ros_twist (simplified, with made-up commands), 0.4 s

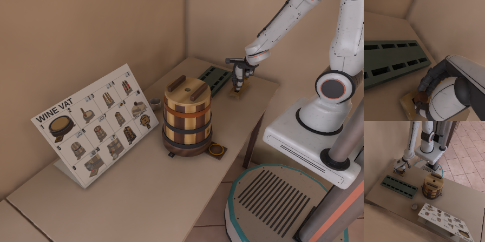R 482 -63 818, 0 0 -100, 71 -71 0, 21, tips 22 45 176, 33 87 177, 9 88 177, -14 58 83, -31 59 75. Camera -69 865 1533, 53 -51 -68, -69 -72 0

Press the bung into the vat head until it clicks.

twist: {linear: {x: 0.000, y: 0.010, z: 0.096}, angular: {x: 0.00, y: -0.01, z: -0.02}}
gripper: {position: 0.007}
thumb: {thumb_x: 0.000, thumb_y: 0.000, thumb_z: 0.000}
index: {index_x: 0.000, index_y: 0.000, index_z: 0.000}
middle: {middle_x: 0.000, middle_y: 0.000, middle_z: 0.000}
ring: {ring_x: 0.001, ring_y: 0.004, ring_z: -0.003}
little: {little_x: 0.000, little_y: 0.001, little_z: -0.004}
